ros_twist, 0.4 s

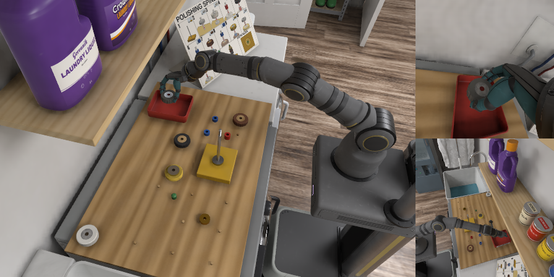R 721 -110 93, 21 33 -92, 85 -53 0, 50, tips 13 8 105, 20 70 105, 5 70 105. Base. Camera 400 723 902, 13 -63 -76, -97 -23 3

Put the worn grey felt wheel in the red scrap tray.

twist: {linear: {x: -0.001, y: -0.001, z: -0.001}, angular: {x: 0.00, y: 0.00, z: 0.00}}
gripper: {position: 0.035}
thumb: {thumb_x: 0.000, thumb_y: 0.000, thumb_z: 0.000}
index: {index_x: 0.000, index_y: 0.000, index_z: 0.000}
middle: {middle_x: 0.000, middle_y: 0.000, middle_z: 0.000}
cmd_vel: {linear: {x: 0.000, y: 0.000}, angular: {z: 0.000}}
